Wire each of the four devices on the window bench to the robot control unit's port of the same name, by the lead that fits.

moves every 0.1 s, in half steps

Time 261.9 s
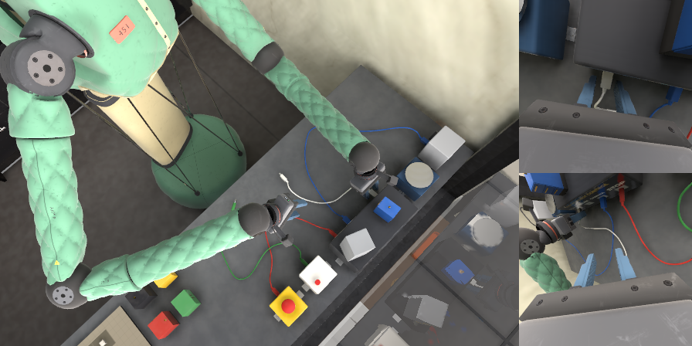C571 R507793320557576532452562438036e355749264 L567825338523594473428498431033e481791455

R483506537493448510500 L493480507
R485506536492448509500 L487462513
R483506534490448507500 L483448517
R482508533490446507500 L485440519
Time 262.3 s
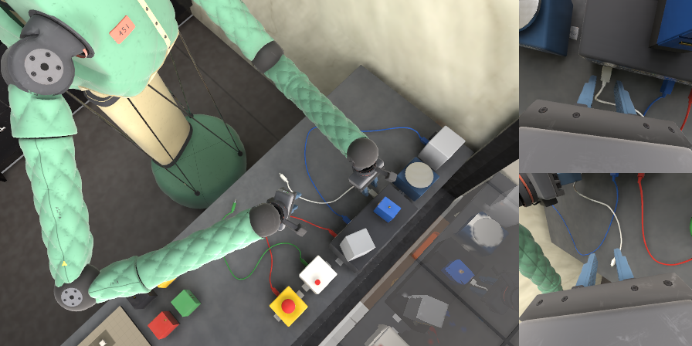C571 R503795327538581545476555420031e362747263 L565819340523593473428498431033e481792457

R483508531490448507500 L487448516
R483510531489448506500 L492460511
R483510531487446504500 L496476507
R483512528487448504500
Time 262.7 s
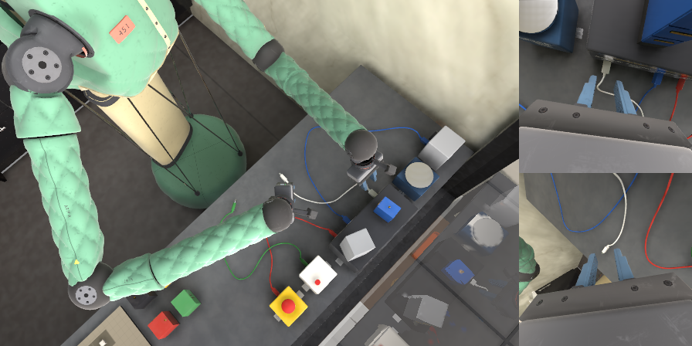C571 R500797333516586549506548413031e371747264 L563811342523593473428498431033e481792458

R486512526489448503500
R485512527487448502500
R485510527486448500500e555496509
R485512524487448499500e554496511
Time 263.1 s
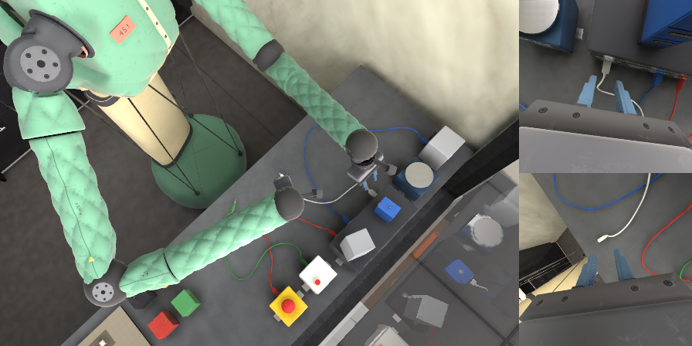C571 R497801338498590544538541417031e381747265 L563811342523594473428498431033e482792458

R486514523487448499500e552498512
R486516523489448497500
R489514523489448494500
R489514523489448494500
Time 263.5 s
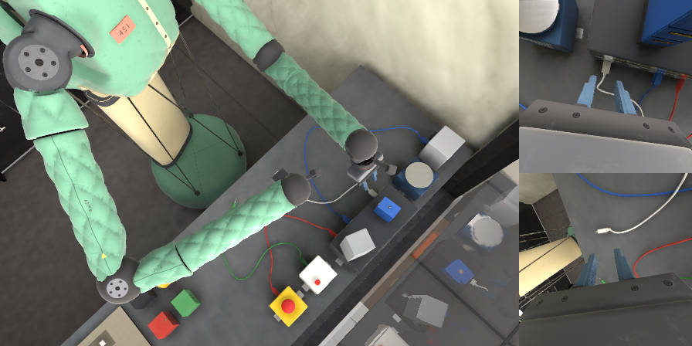C571 R494804342486593533567534434031e389746267 L563811342523594473428498431033e481792458

R489514523489448494500
R492516523490448493500
R492516523490448490500
R492516523490448490500
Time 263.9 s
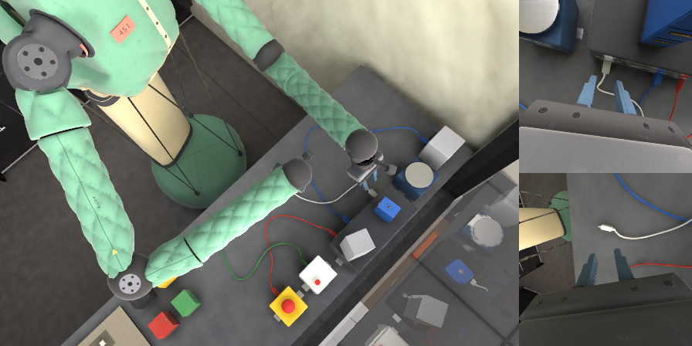C571 R492808346481596520589525462031e396746269 L563811342523594473428498431033e481792458

R492518523491448492500
R493518521493448490500
R493518521494448489500e524494507
R493518521496448487500e521492504
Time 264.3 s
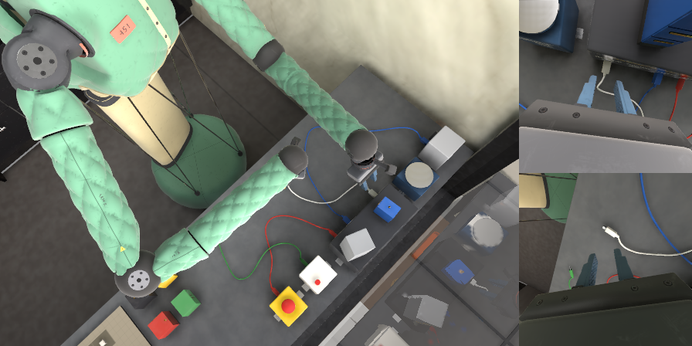C571 R491813350483598507598518497031e400745271 L563811342523594473428498431033e481792458

R495518523496448487500
R495518523498448487500
R495518523498448487500
R495520523498448487500
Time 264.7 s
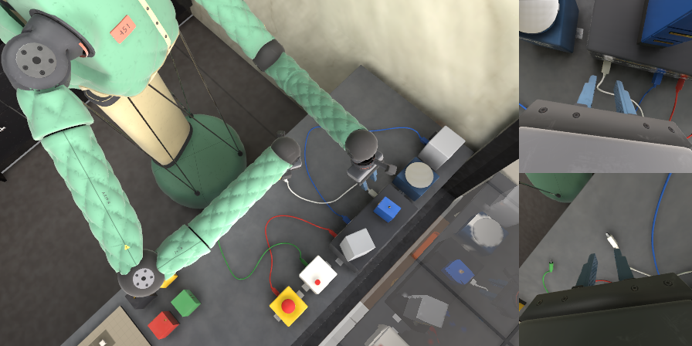C571 R490817354490600500594509534031e402744271 L563811342523594473428498431033e481792458

R496520524501452487500
R497518520503456489500
R497514517503464491500
R497508514501474493500
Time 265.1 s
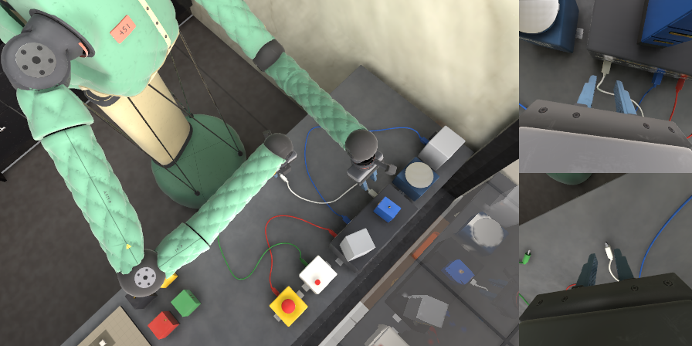C571 R490821358498600500579502562031e403744271 L563811342523594473428498431033e481792457

R497504509500486497500
hold
hold
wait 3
L499498504
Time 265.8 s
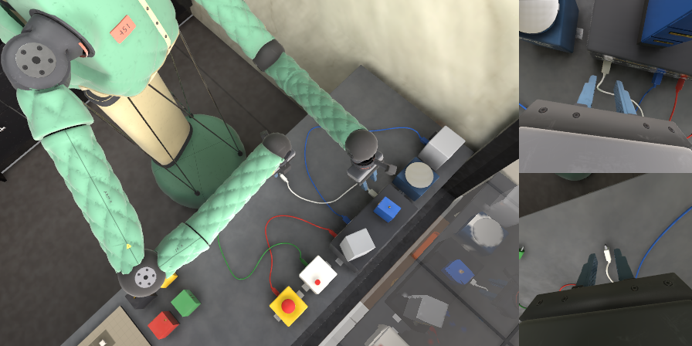C571 R489822358499600500575501566031e403744271 L563811342523594473428498431033e481792457

hold
hold
hold
R500514503
R501528501
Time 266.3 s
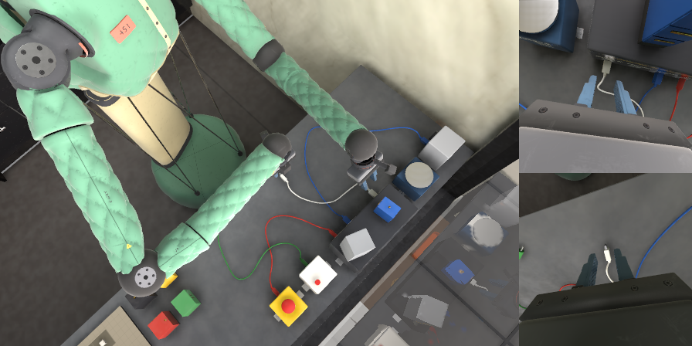C571 R490823358500600500575500566031e403744271 L563811342523594473428498431033e481792458

R501536501 L500496503
R501534501
R500532503
R499528501
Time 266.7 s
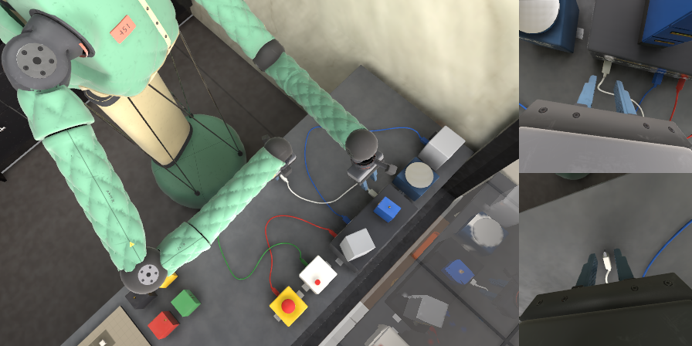C571 R490831358499600500575501566031e403748273 L563811342523594473428498431033e482792458

R499516501
hold
hold
R499496504500500500469 L496484521496494504504
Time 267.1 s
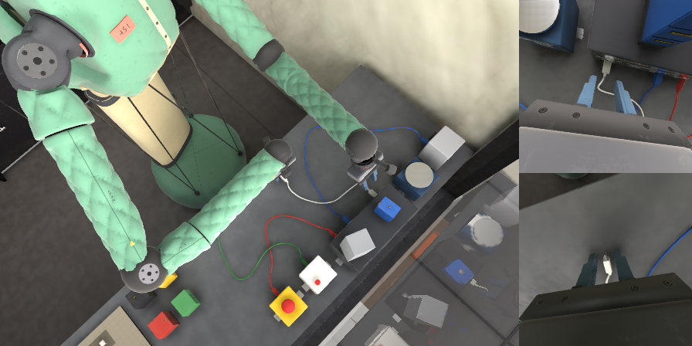C571 R490833358499600500575501566031e402748273 L563811342523594473428498431033e482792458

L492468540492488509500
L489452562486482511500
L485444575483478514497
R499498501 L487440585479476516500
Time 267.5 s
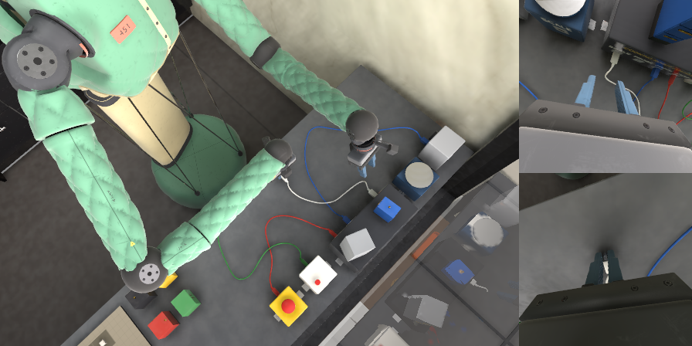C571 R490833358499600500575501566010e402749273 L561802353519593467437486424037e477796464

R499494501 L487442585479474516500
R501472501500502500500 L487444588479474516500
R504446501500506500500 L485448589478474514500
R518432501497522503500 L481460585476474513500
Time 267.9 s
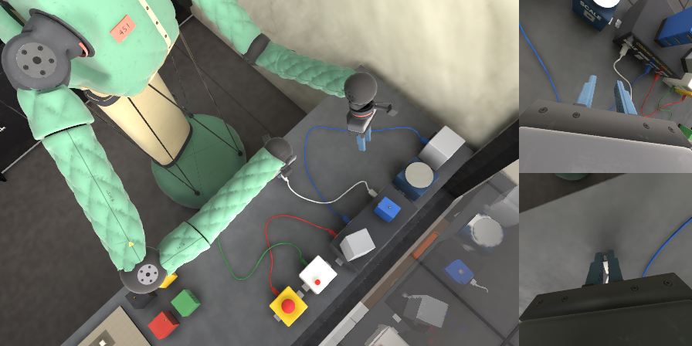C571 R490828358500600500576500565010e402747272 L559791371517588456454468417034e469802472

R533432504494540506500 L477476575478474512500
R542442505496550507500e548494519 L482488547485482507500
R547454504496550507500
R548462502497552509500 L500498503
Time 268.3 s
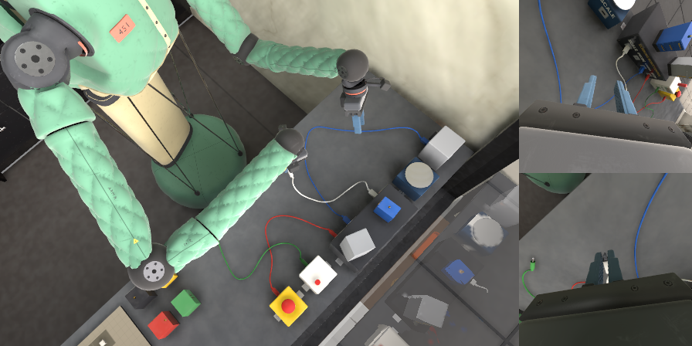C571 R498816359495600498592505538010e410745275 L555788381518584449466456417034e460807475

R547464504497552509500
R545466505497552509500
R547464507497554509500
R547466507500552508500 L497496503
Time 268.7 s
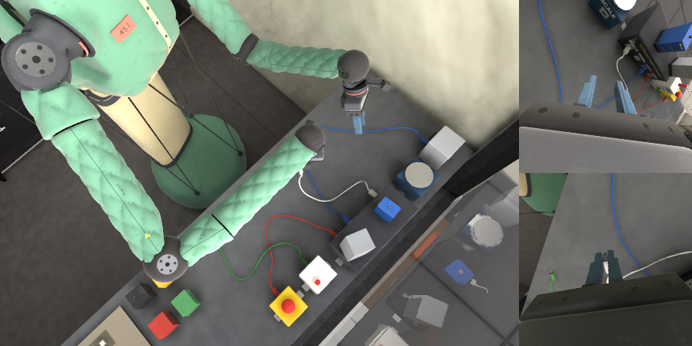C571 R508810359488599500599512501010e417746280 L556788381518584449466457416034e460807475

R550468507500552508500
R552474506500552508500
R554476508503552508500
R554478508504552510500
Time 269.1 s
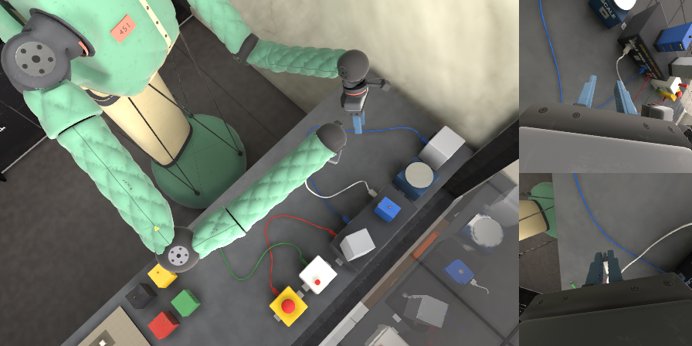C571 R519804360482598507592519464010e424748286 L556788381518584449466457416034e461807475

R552482509504554510500
R547488512509550511500
R543490511513550515500e529512534
R540492511517548517500
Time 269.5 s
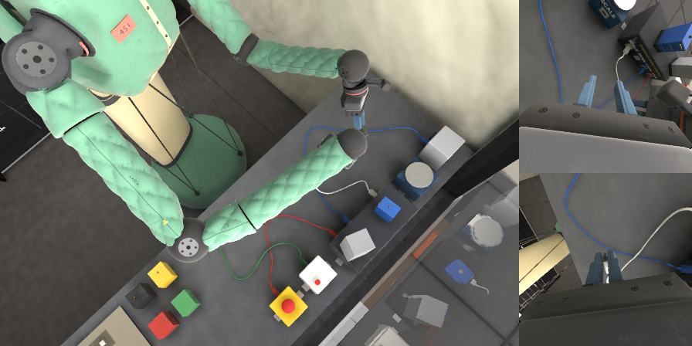C571 R530802362478595520570530435010e430751292 L556788381518584449466457416034e460807475

R537492511519546515500
R535496512521546515500
R535496512524546515500
R533498512527544512500
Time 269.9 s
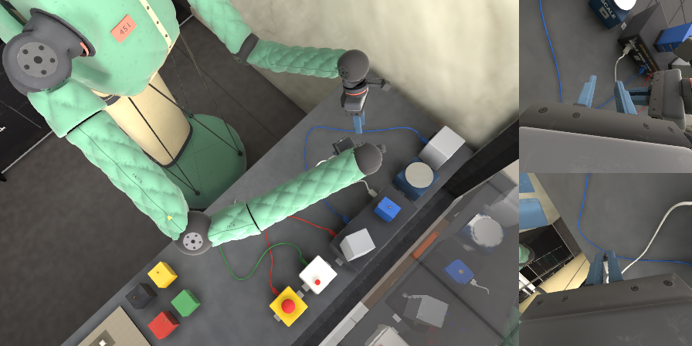C571 R538801365477588542541548422010e431756297 L556788381518584449466457416034e460806475

R534496514527544510500
R533496512528544508500
R536496515530544507500
R535498512531544502500
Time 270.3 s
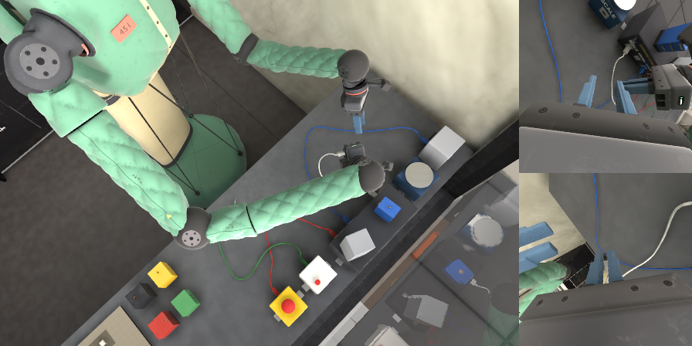C571 R546801367489576565513566426010e428763302 L556788381518584449466457416034e460807476

R538496512533544501500
R537496511533544498500
R537496511534542497500e476544530
R534498508531540494500e473542530
